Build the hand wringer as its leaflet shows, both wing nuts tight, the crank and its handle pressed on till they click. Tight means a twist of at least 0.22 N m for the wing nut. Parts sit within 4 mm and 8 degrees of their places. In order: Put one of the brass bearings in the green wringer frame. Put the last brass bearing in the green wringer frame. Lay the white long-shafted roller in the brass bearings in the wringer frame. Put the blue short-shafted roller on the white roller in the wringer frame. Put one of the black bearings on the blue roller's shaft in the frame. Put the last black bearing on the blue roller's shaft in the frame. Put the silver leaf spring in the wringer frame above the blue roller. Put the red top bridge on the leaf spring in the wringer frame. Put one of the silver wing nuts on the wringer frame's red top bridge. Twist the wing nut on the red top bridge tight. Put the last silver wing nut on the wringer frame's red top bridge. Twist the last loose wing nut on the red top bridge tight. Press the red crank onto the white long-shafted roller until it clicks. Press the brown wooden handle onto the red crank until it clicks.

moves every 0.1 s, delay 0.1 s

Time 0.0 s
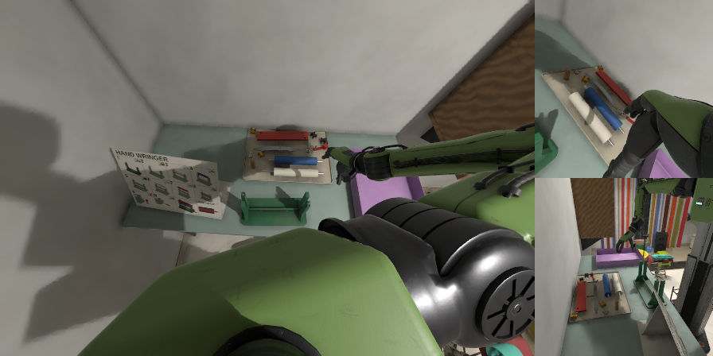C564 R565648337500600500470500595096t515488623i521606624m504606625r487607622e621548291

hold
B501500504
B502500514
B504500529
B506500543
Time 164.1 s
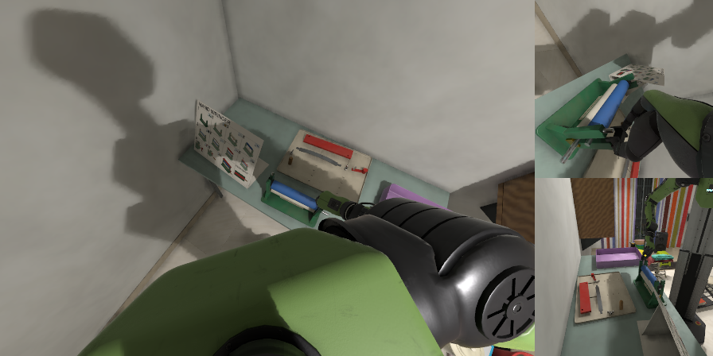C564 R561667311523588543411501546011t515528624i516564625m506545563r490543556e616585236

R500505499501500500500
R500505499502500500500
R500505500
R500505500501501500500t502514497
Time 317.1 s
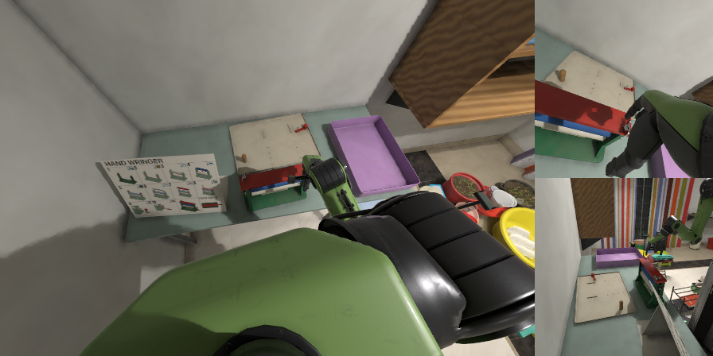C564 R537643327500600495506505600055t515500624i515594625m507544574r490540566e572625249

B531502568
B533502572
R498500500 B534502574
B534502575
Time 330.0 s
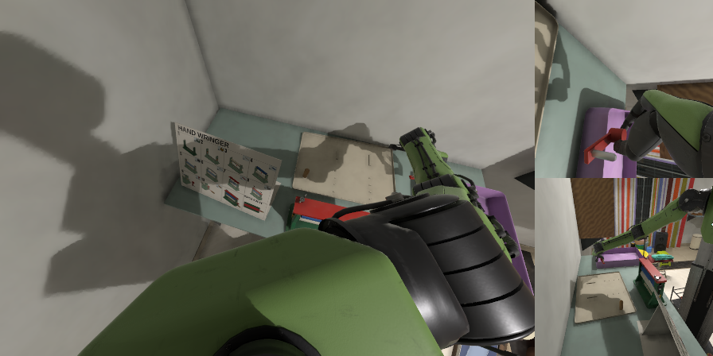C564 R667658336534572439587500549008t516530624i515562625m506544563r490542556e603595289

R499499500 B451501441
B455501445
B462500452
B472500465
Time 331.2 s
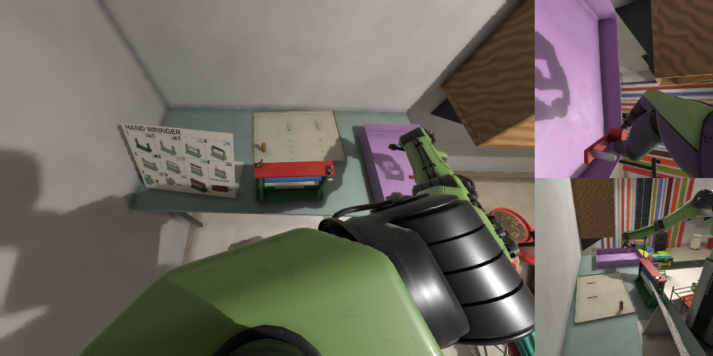C564 R667658337534572439587500549008t516530624i515562625m506544563r490542556e604595290

hold
R500500500
hold
R500500502501496499500 B500500500
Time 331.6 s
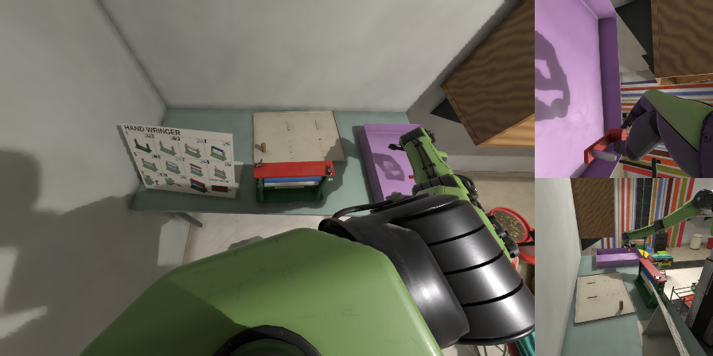C564 R667658337534572439587500549008t516530624i515562625m506544563r490542556e604595289

R499500510503486497500
R499500516505478496500
R497500518506475497500
R494500520507474499500
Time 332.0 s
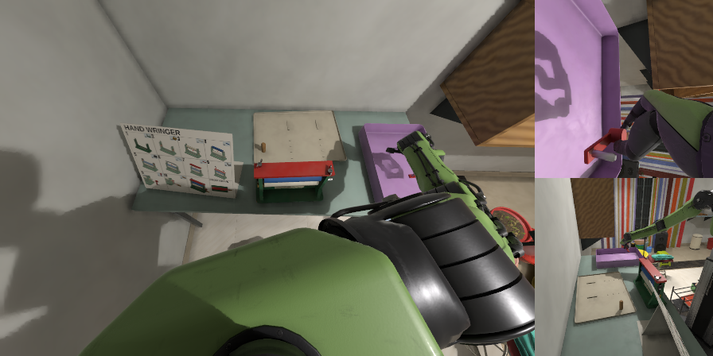C564 R667658341547573450576495564008t516530624i515562625m506544563r490542556e607595283

R489501522508474501500
R486500522508475503500
R482500522507475505500
R478500521507475507500
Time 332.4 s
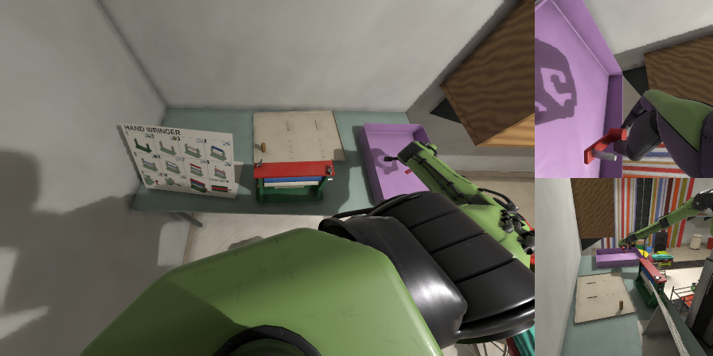C564 R663658351560577480546487588008t516530624i515562625m506544563r490542556e614589274

R473500519506475509500
R469499516505476511500
R466499513504477512500
R463499509503477513500
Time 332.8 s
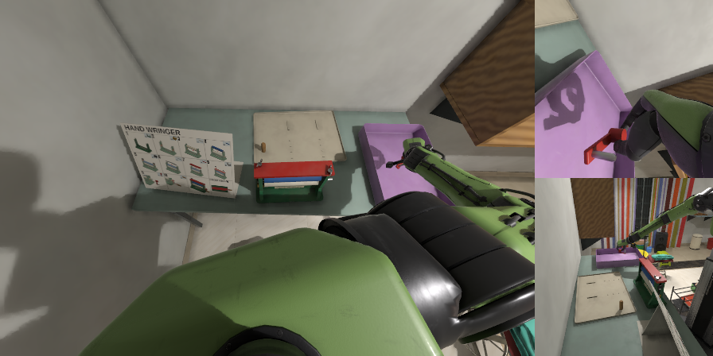C564 R651658361552585509513482598008t516530624i515562625m506544563r490542556e619581271

R459499506502478515500
R457499502502479517500
R455499497501480519500
R455499493501482520500
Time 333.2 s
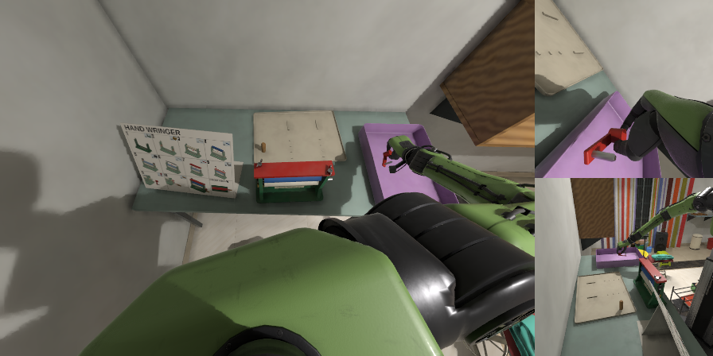C564 R633659364526593526484478596008t516530624i515562625m506544563r490542556e622575271

R455499488501485521500
R456500484501487523500
R457501480501489525500
R460503477501491526500
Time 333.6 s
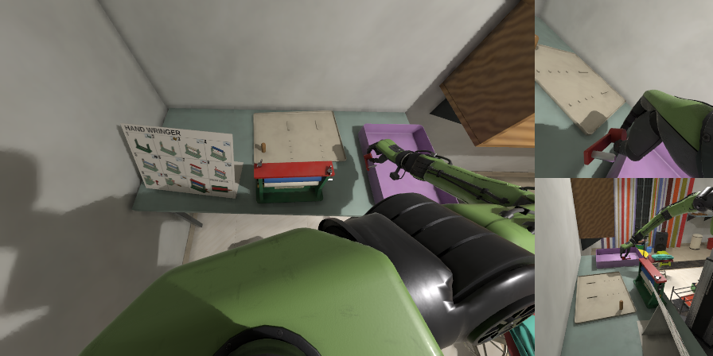C564 R611659359489595529469469590008t516530624i515562625m506544563r490542556e622575269

R464506475501495526500
R468509473502499526500
R471512470502501527500
R473513468501502526500
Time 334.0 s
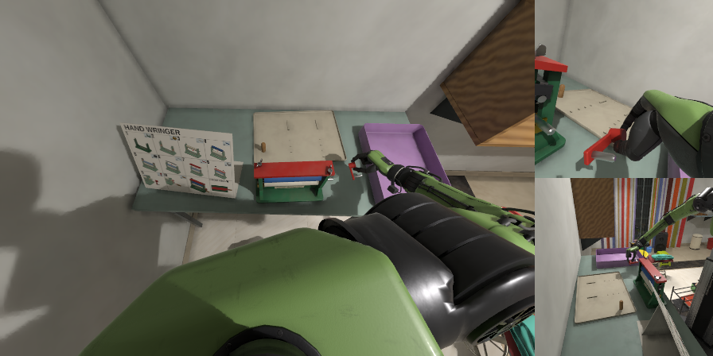C564 R593661348452583529477456587008t516530624i515562625m506544563r490542556e618585261

R476512470501501522500
R482508476501501516500
R491504487500501508500
hold
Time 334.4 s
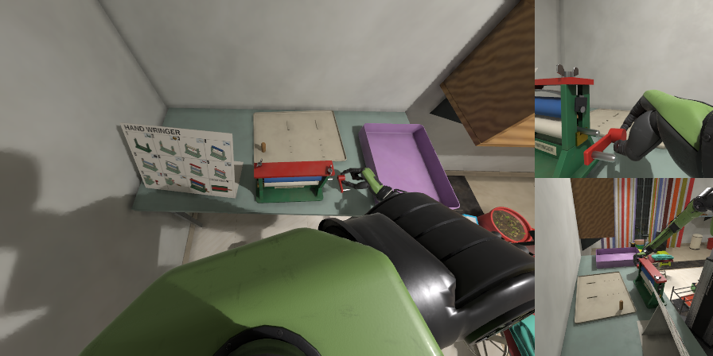C564 R582665336428562531494450586008t516530624i515562625m506544563r490542556e610598253

Rt503534484m500501499r500501500
hold
R499499500502500501500
R497500500507500502500
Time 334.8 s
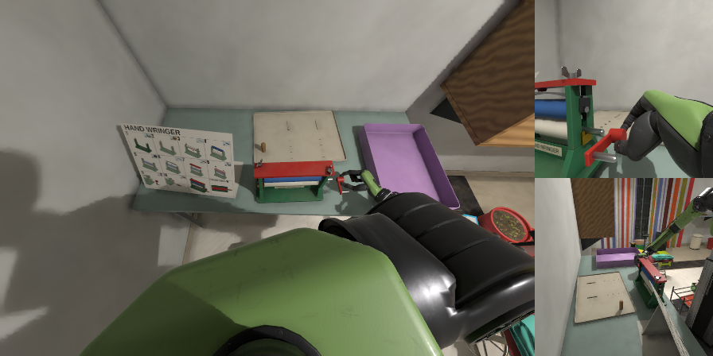C564 R582666335427561531495450586008t514530624i515562625m506545562r490543556e609599252

R495501500511500503500
R495500500509500503500
R494500500
R494500500
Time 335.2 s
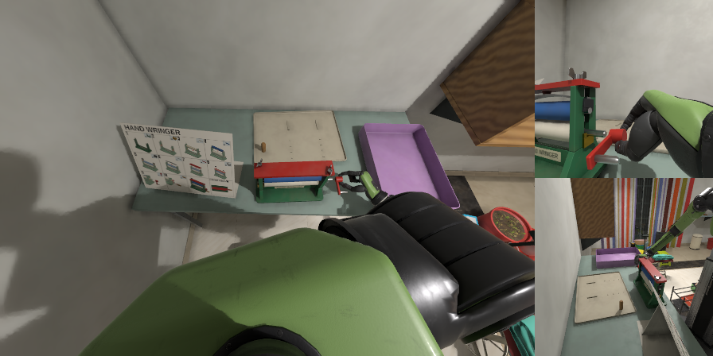C564 R580665335424553538498439580008t513530624i515562625m506545562r490543556e605604253

R495500500500500500500
R496500500t507534485
R497500500501500500500
R497500500
